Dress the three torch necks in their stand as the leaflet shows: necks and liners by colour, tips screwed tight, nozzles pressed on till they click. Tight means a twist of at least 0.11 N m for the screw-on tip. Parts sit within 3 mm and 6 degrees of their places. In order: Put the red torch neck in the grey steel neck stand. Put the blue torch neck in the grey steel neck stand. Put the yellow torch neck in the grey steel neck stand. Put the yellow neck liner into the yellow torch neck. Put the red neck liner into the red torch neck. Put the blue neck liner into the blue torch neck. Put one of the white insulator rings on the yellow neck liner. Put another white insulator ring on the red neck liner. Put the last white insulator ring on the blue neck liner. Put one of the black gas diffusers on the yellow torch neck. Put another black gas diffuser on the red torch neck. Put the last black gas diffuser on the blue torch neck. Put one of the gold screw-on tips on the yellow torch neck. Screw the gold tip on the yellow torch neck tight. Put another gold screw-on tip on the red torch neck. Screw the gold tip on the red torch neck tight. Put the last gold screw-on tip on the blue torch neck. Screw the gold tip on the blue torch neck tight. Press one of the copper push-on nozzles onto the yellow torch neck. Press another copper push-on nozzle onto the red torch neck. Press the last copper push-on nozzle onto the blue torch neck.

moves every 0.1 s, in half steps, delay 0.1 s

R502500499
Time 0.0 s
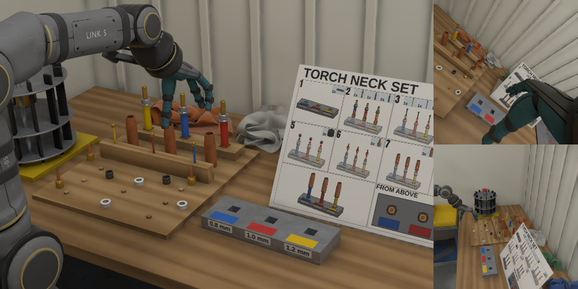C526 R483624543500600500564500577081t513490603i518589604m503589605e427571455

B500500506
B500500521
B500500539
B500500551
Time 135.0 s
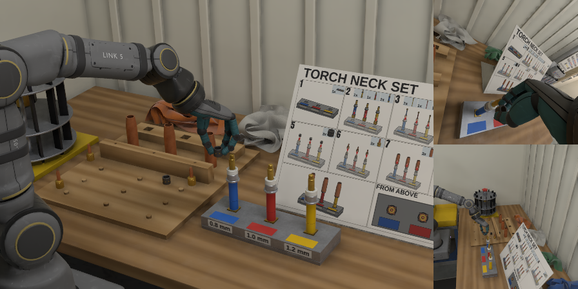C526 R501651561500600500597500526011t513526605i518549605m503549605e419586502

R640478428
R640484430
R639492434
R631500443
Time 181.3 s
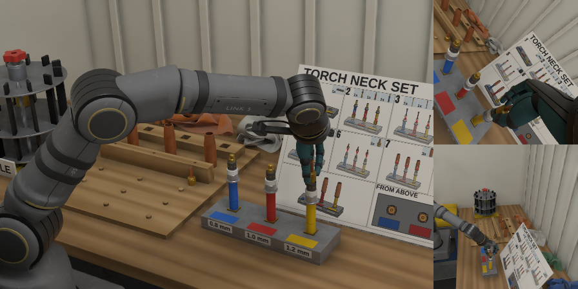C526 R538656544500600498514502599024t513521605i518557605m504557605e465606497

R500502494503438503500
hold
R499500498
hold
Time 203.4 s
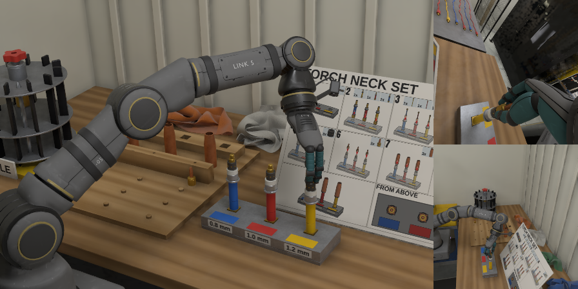C526 R538657544501600500514500401012t512527605i519551606m503552605e463616533

R498498501500384500500t500498500i500502500m500503500
R496500501500362500500t500498500i500503500m500503500
R494500502500350500500t500494500i500506500m500505500
R494500502500346500500t500496500m500503500
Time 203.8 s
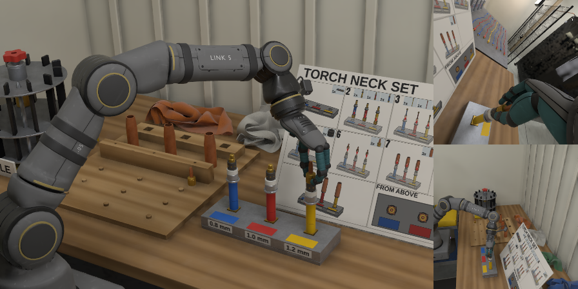C526 R538657544500600500570500429018t513524605i519554606m503555605e449599524

R496498501500348500500i499504500
R496498501502354499500
R499498498501360498500
R501496498501366498500
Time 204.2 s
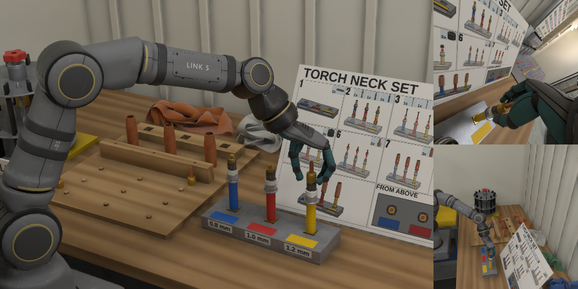C526 R537658544498600500600502499023t512522605i518558606m503557605e442592512

R505496496501368496500
R505494496503362497500
R506494498503354497500
R506494500506348498500e595552438
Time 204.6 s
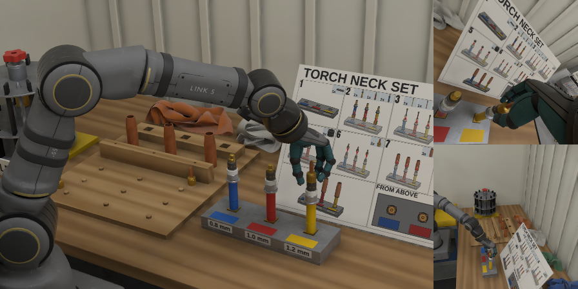C526 R537658544498600498576503564024t512521605i518558606m503557605e447593503

R506494500508344498500
R504494499506344500500
R503496497506350500500
R503498495504390501500
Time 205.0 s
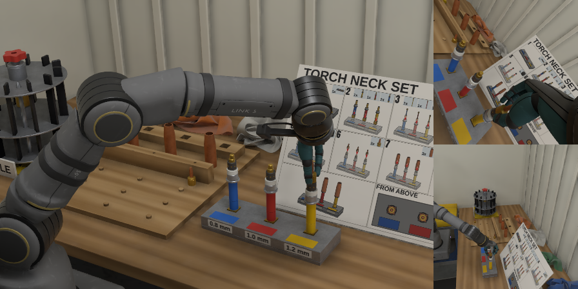C526 R538657544500600498516502599024t512521605i518558606m503557605e459601498

R503502495502434501500
hold
hold
hold
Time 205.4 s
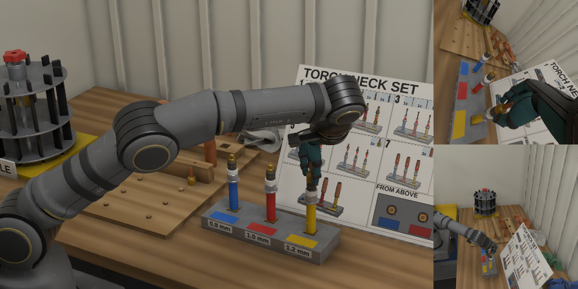C526 R538657544500600500478500598024t512521605i518558606m503557605e471613499

hold
Rt500505500i500495500m501497500
Rt500507500i500493500m501495500
Ri500493500m500495500
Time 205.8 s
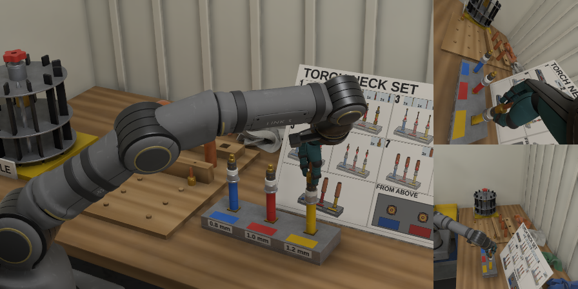C526 R538657544500600500477500597017t512525605i518554606m504555605e472614499

Rt500506500i500493500m500495500
Rt500501499i500498499m500495499
Rm500495500
R500500500500504500500m500495500
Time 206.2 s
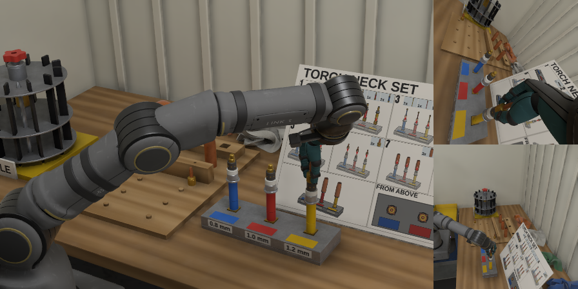C526 R538657544500600500478500597013t512525605i518552606m504550605e472614499

R498500501500526500500t501506499i500495499m500500499
R498498501500556500500t501511498i499492499m500500499
R498498501500592500500t501512497i499492498
R498498501500622500500m500498499
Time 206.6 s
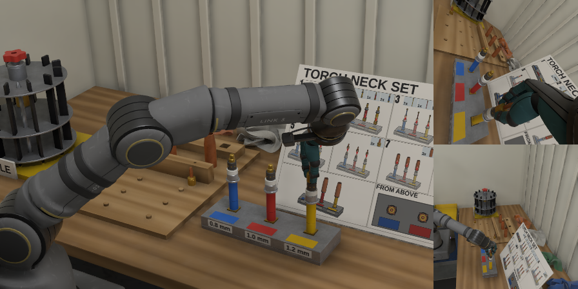C526 R538657544500600500499500600011t512527605i518551606m503550605e466607497

R498500501500640500500m500497498
R498500499500648500500t503511497i500492497m500496498
R499500498499646498500t503512496
R499500498499640498500t504513496i500492497
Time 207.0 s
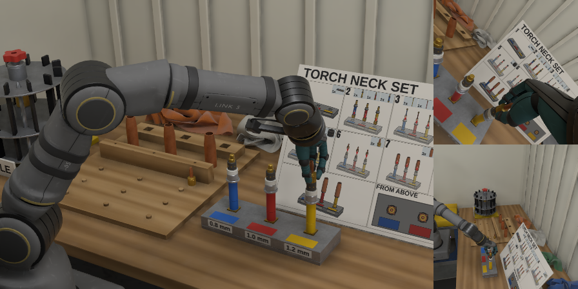C526 R538657544498600499567502574010t511527605i518550606m503550605e450594501

R500498500501636498500
R499498502501632498500
R501498504501636496500
R503498503499640496500
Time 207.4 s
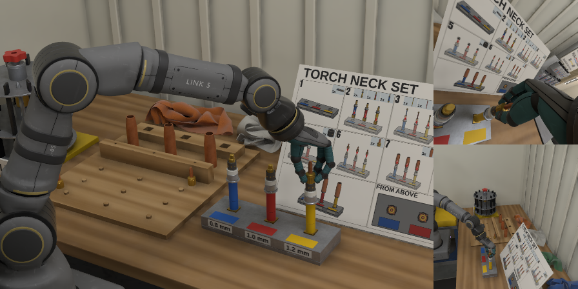C526 R537657544498600501599502513010t511528604i519550605m503550605e442591509

R505498503497648497500
R505498503495652497500
R504498501495654497500
R502498501493654498500
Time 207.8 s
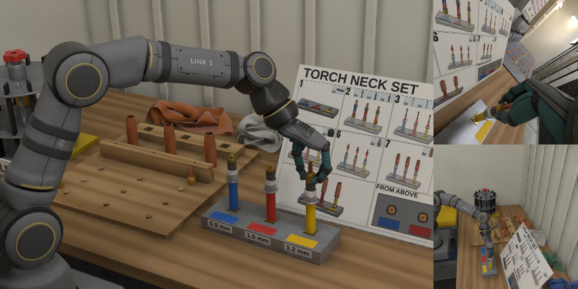C526 R538657544498600502586503449010t511528604i519550605m503550605e444594518

R501498502495646497500
R499498504496630499500
R497498505496600499500
R497500503496562501500
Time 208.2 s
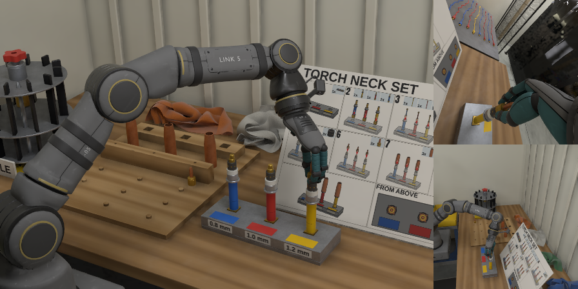C526 R539657544501600501522501402010t511528604i519550605m503550605e460612532

hold
R496500501499512502500
Rt505512496i498491497m501496498
hold
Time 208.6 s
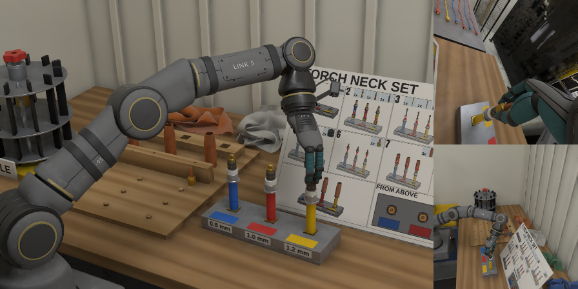C526 R538657544500600500509500400010t511528604i519550606m503550605e464618533

hold
hold
R498498501501496498500t502507498i500495498m500498499
R498498501502488493500t500501500i500499500m500499500
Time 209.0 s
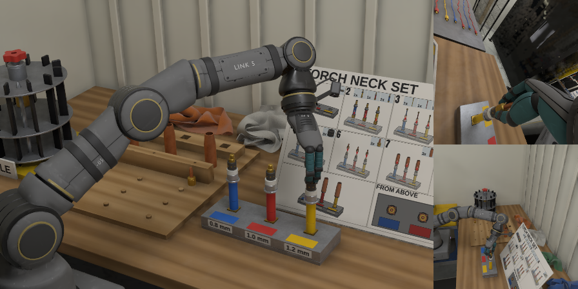C526 R538657544500600500509500400010t512527604i518551606m504550605e464618533

R493496498503470482500t500499500i500501500m500501500e442420479
R491496496505452472500t500499500i500502500m500502500
R486498494510432462500t500498500i500502500m500503500
R483498490517418456500t500498500i500503500m500503500
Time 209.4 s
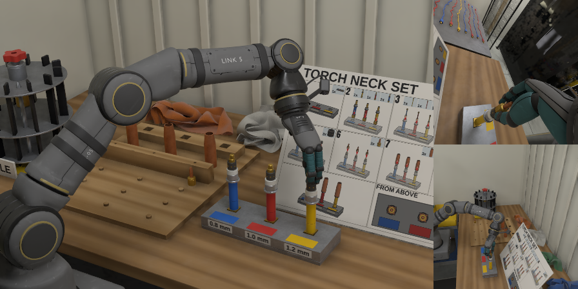C526 R538657544509600502524500403014t512525605i518553606m504551605e458609531

R482502486525410456500t500493499i500507499m500506500
R483506482532406458500t501495499i500506499m500506500
R484510481535408463500t501497500i500504500
R489512482539412468500
